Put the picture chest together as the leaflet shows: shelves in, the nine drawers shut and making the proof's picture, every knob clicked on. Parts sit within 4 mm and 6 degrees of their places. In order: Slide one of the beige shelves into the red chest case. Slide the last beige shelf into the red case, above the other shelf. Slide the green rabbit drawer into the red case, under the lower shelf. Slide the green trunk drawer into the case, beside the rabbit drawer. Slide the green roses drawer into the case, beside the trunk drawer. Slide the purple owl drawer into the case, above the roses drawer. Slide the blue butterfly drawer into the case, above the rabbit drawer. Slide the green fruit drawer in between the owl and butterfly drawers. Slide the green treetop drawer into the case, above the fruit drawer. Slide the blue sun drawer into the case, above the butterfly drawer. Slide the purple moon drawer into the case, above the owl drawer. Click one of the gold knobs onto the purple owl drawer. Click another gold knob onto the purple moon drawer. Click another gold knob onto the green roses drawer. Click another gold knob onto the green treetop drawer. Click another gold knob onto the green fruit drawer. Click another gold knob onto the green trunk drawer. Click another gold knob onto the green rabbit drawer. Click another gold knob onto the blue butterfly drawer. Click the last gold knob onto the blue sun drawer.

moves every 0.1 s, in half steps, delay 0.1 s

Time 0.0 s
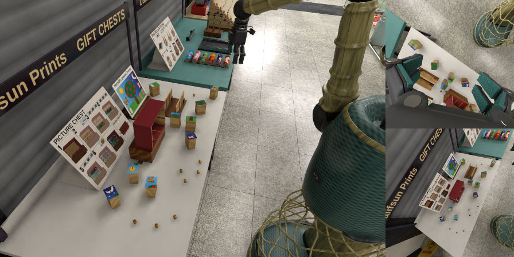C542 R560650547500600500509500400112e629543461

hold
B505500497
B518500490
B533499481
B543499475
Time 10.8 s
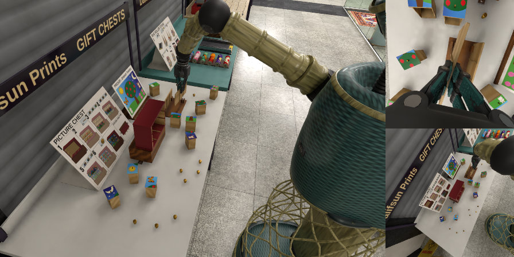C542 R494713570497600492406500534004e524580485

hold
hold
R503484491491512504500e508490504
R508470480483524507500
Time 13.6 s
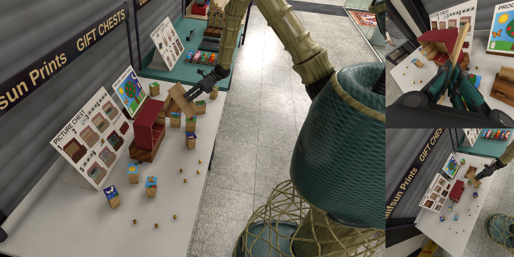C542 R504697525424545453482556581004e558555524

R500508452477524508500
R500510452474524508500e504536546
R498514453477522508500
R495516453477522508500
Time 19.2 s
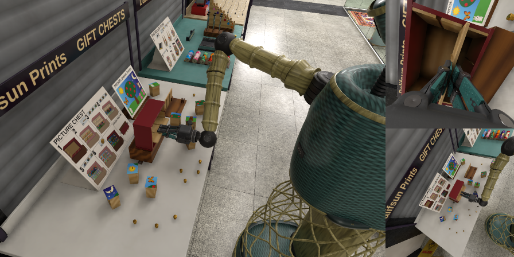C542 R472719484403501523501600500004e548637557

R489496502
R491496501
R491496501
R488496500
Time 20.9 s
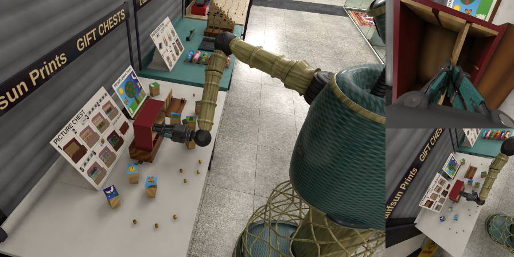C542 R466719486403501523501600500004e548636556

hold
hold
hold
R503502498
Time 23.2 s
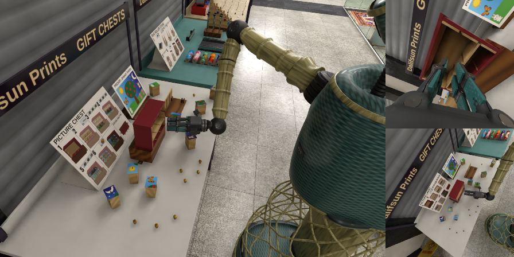C542 R483711486400499499499598518021e563625568

hold
R508490512510488501500
R515480526521476498504
R518478538523470499500
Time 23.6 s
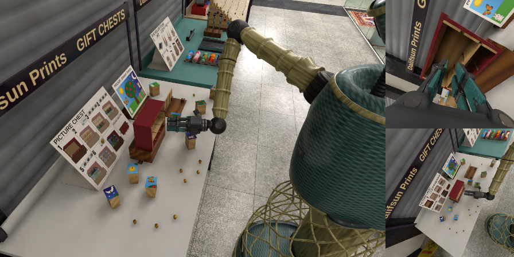C542 R484711486400499497498598519021e565624569

R516482539523470499500
R513486542525470498497e600468542
R512488544525470498500e623496553
R512490544521474498500e632524555
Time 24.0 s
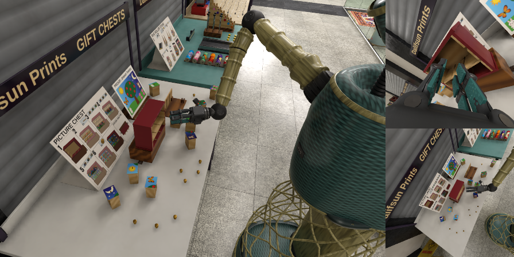C542 R487707496404503473492592538024e585615579

R513492542519476500500e597510534
R509496542521476498500e540456502
R506494542522474497500e491404475
R505490544525472498500e477396465
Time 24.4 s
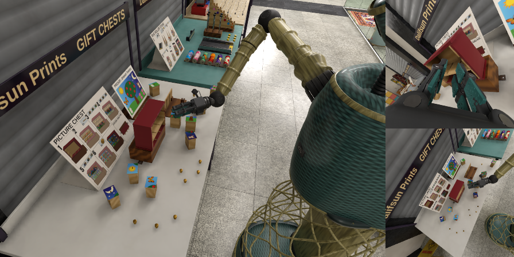C542 R490705506411509456485586549022e605614586

R506488546526472500505
R506492549525472498500
R501496552527472497500
R496498553527472497496
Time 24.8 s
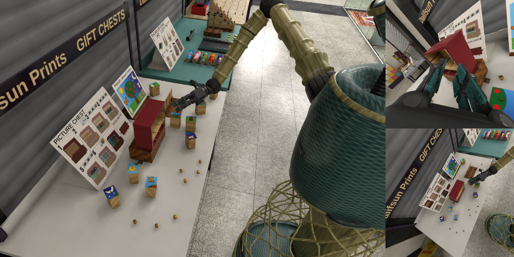C542 R492703517422520441474575560027e600593578

R496500555525472498500
R496500553525472498500e440446446
R494498549527472497500
R490498547527472497500
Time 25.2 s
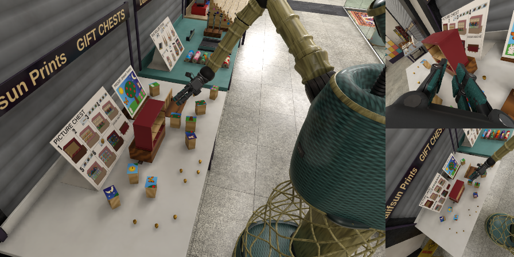C542 R492704530436534431462563567023e589580568

R489502548527474497500
R488502551528474498500
R486504552528474498500
R487504549527474497500
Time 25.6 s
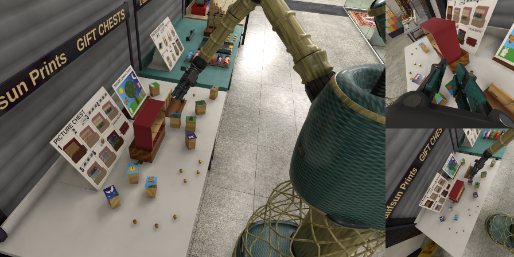C542 R489704541451550429449550570024e578574558

R488504547528474496500
R486504545529474497500
R485506543529476497500
R484510542529476497500
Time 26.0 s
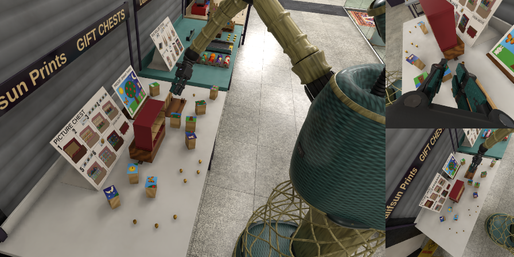C542 R487705553466566433436536568024e567572549

R485510539529476497500
R484512534529476497500
R483514533529476497500
R482514531529476497500
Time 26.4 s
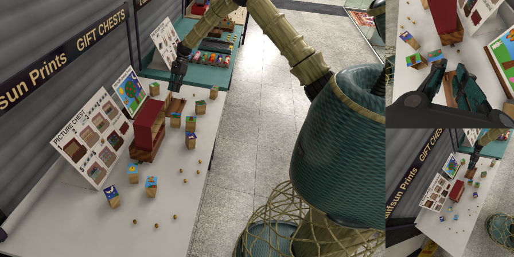C542 R483708562479580444424523561023e558573541

R483516528529478497500
R482518527531478496500
R482518524531478496500
R481518522532478498500
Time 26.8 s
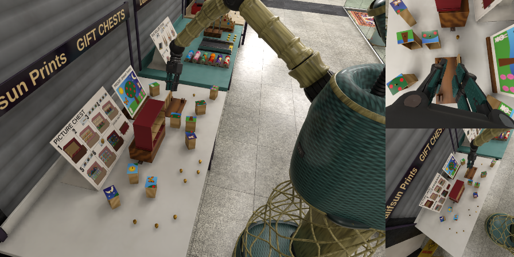C542 R480711568489590457416514552023e548576532

R484520523531478499500
R484524523529478497500
R484528520531478496500
R487536513529478497500
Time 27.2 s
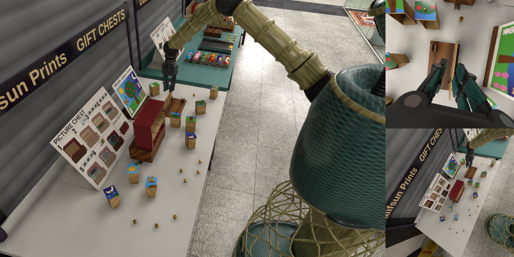C542 R475716575497598480407504537024e540579522

R494544502526480500500
R501548497521488498500
R502544496
R501538497503498501503
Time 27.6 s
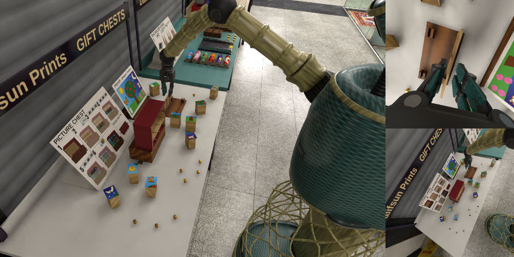C542 R473725576500600499403500524023e532584514

R500530500
R502520499500500500494
R501510497
R501506497
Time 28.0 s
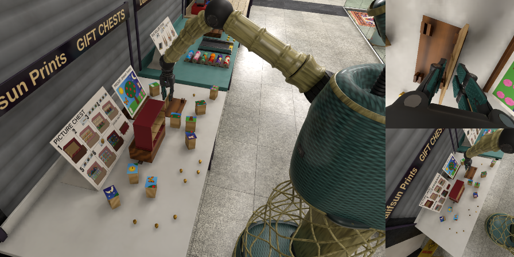C542 R473732577500600500403500523027e530588514

hold
hold
hold
hold
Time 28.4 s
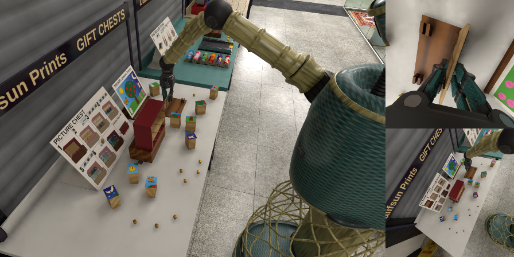C542 R473733576500600500403500523020e530589514

hold
hold
R500498500500500500480
hold
hold
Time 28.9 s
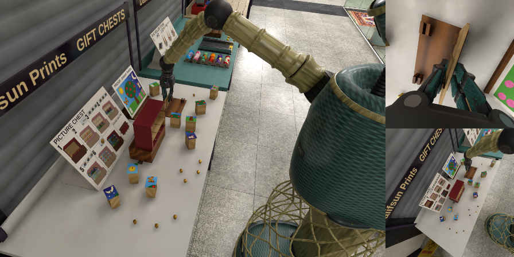C542 R473733576500600500403500523014e530589514

hold
hold
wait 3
R502488499
R502474499
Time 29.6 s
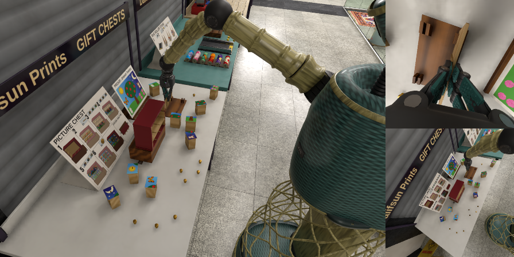C542 R473733576500600500403500523004e530589515

R501460497
R502448496
R504436495494506502500
R507428493487512502500
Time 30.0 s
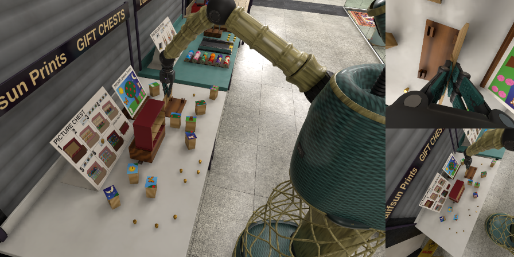C542 R473726576500600500403500523004e532583513

R513434491481516503500
R514446488478518503500e535466525
R509468492484512501500
hold
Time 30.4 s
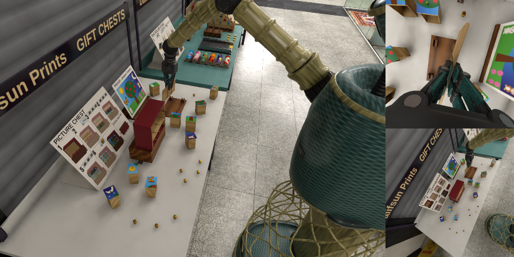C542 R476711574497599486406502535004e539574517

hold
R501500497
R502496496498502501500
R509482489489510502500
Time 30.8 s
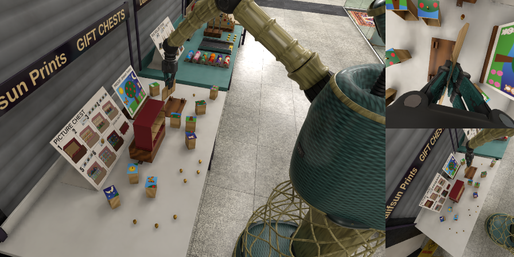C542 R476710574497599485407503536004e540574517

R518470483481520503500
R523468480474524505500
R525472476473524506500
R526476474474522505500
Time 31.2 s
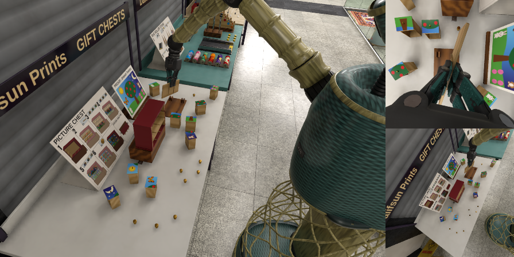C542 R480705571491595471413506549004e547569523

R526480471473522503500
R527480472473524503500
R528482474474524505500
R529484471473524506500
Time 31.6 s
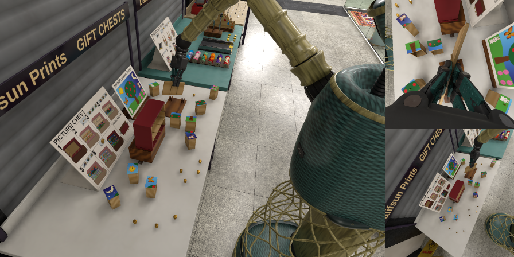C542 R486701565481588456422514562004e556565531

R528486470474524505500
R524486467474522505500
R522488464474522505500
R522488461474524505500
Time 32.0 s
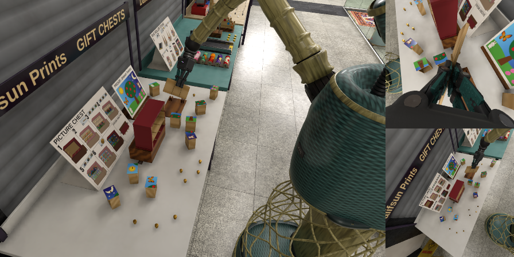C542 R491698558469577444434524571004e568561540

R524490460474524505500
R523492459474524505500
R522492457474524505500
R519492456476522504500
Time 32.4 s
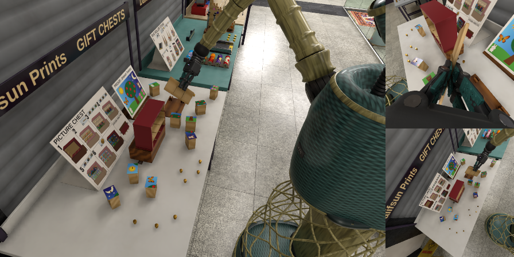C542 R496696549455564438447536576004e580561548

R519494456476524504500
R520496454474524505500e552514540
R519498452474524505500
R516498451476524504500
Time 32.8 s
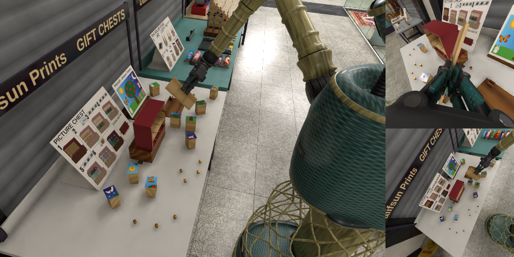C542 R500695539441551437460549577004e592562557

R515496450474524505500e544524534
R515496450474524505500e523518521
R512500449476524504500e509518518
R508500450477524505500e501520516
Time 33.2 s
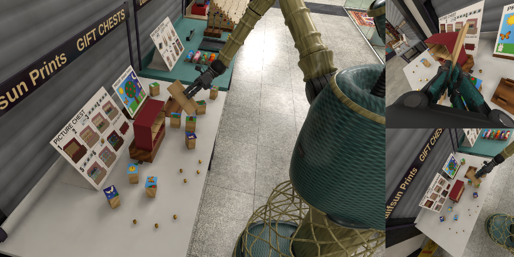C542 R503695528428537441472563573004e601567564

R506504451477524505500e493524514
R504506452476524504500e488530515
R500504450476524504500e498544526
R499506448476526507500
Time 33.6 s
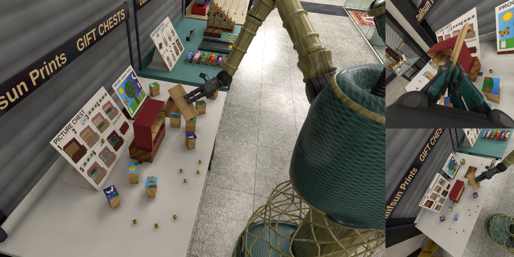C542 R504696518417525450483574565004e600572567

R499508448476526507500
R496510447476524504500
R492512448478524503500e493586536
R491510451479524504500
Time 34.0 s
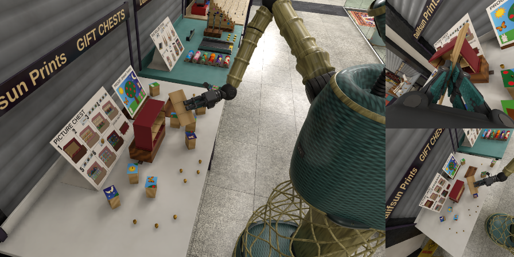C542 R503698506408514464492585552004e602588577

R494510454479522504500
R494508458482518505500
R494506466483516504500
R492506467485516503500e446540490
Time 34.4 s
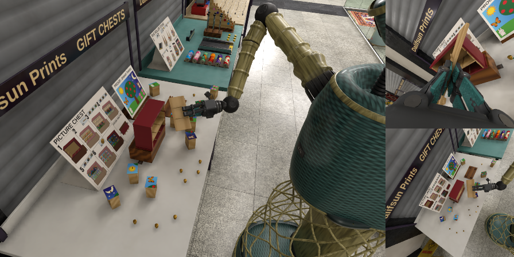C542 R501700497403507478497592540004e598608583

R490506463485518503500e416524471
R488508460481520503500e395518457
R486512461481522503500e393524451
R484512461479524504500
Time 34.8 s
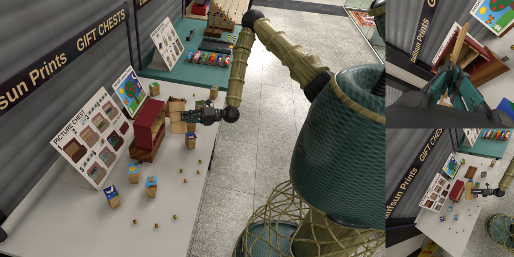C542 R499702489400503492501596527004e582615577

R479512464477524505500
R473512470477526505500
R470512477479524504500
R473510482482520502500
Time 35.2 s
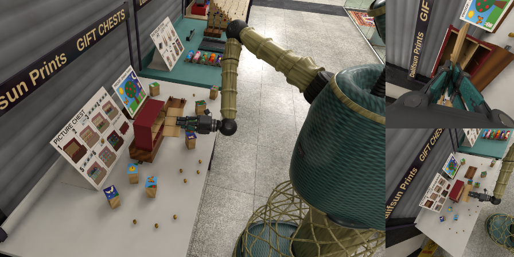C542 R494705482401500511501599511004e562625567

R478506488487516502500e473538482
R485504491489512502500e489540495
R489502495494508502500e497532499
hold
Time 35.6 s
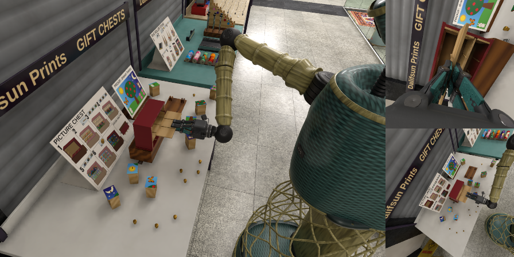C542 R490707480403500522501600501004e555633563

R499500498
hold
hold
R500500500498500501500
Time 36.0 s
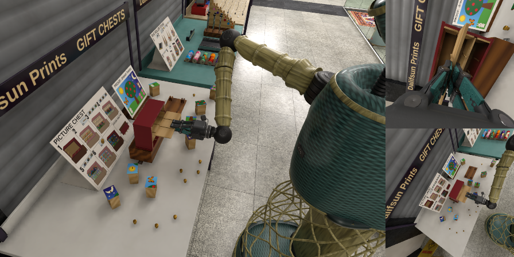C542 R489707480403500523500600500004e555635563

R496500501e507508507
R494500502e512518511
R492500503e515518512
R491500501e511512509
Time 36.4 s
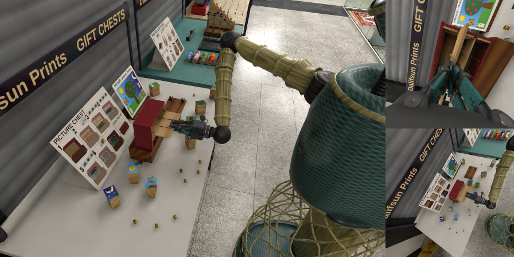C542 R488707481403500524500600500004e556637564

R490502499
R488496500
R491500501
R491498501
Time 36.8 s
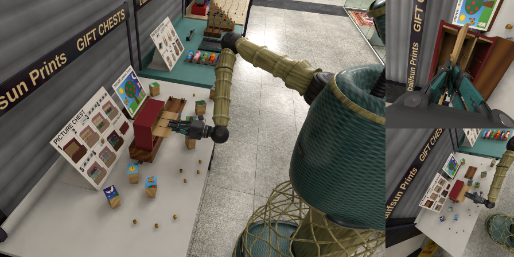C542 R485707481403500524500600500004e557639565

R489498502
R489500502
R491500501
R491500501
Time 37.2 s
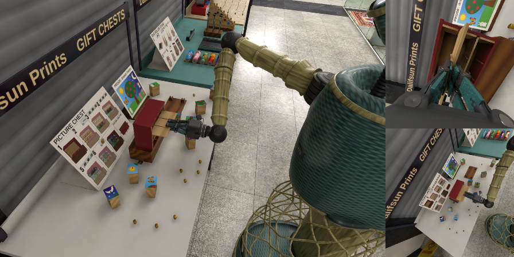C542 R483707482403500524500600500004e557638565

R491500501
R491500501
R488500500
R488498500
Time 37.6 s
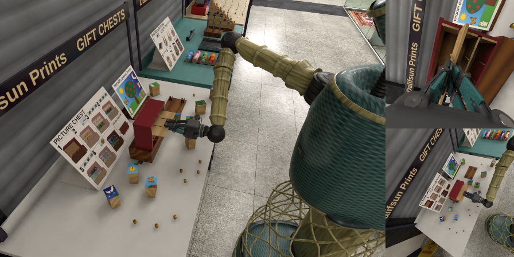C542 R481707482403500524500600500004e557638565

R489498502
R489500502
R489500502
R491498501
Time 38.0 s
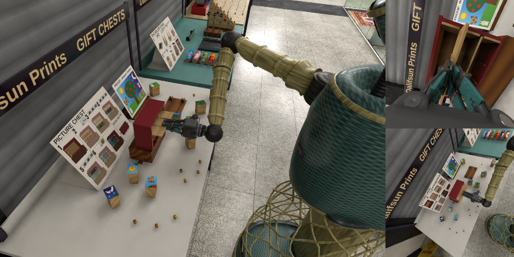C542 R478707482403500524500600500004e557638564

R489498502
R489500502
R489500502
R491498501
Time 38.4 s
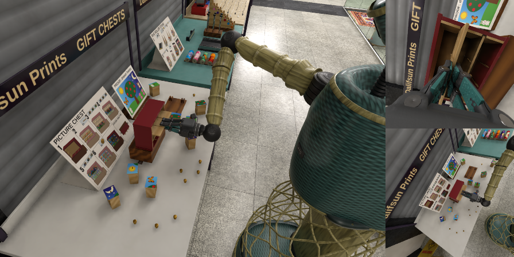C542 R476707483403500524500600500004e557637564

R491498501
R491498501
R488498500
R488500500
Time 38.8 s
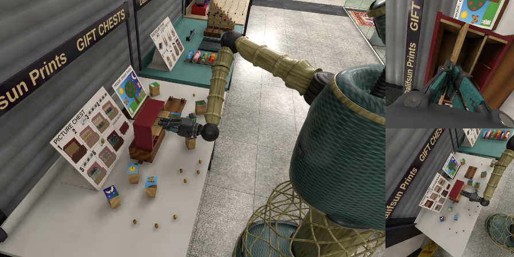C542 R474707484403500524500600500004e557637564

R489500502
R491498501
R491498501
R491500501
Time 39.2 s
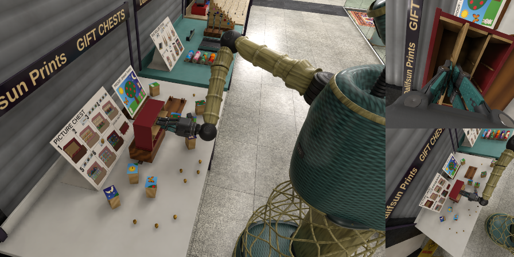C542 R471707484403500523500600500004e556637564

R489500502
R489500502
R489498502
R491498501
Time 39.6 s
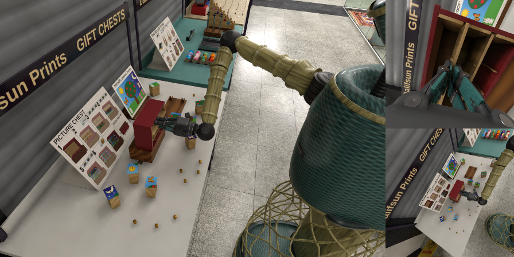C542 R469707485403500523500600500004e556637563

R491500501
R491500501
R491500501
R491498501
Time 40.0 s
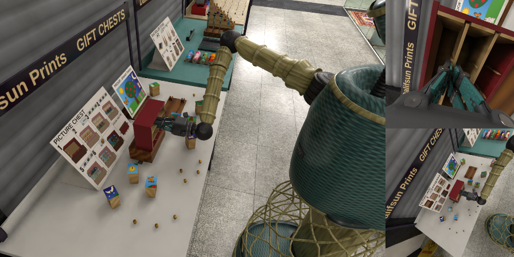C542 R467707485403500523500600500004e556636563

hold
hold
R496500501501500502514
R502500499
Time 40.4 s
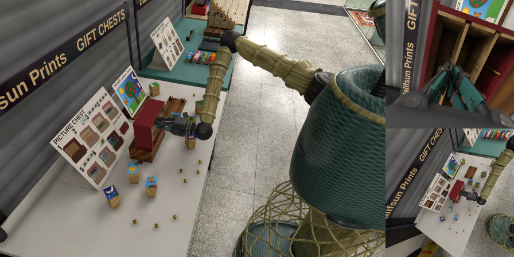C542 R467707485403500524500600500005e555636563

R527500494500500500500
R553496489499500503500
R563478490504496514500
R557458496509492525506
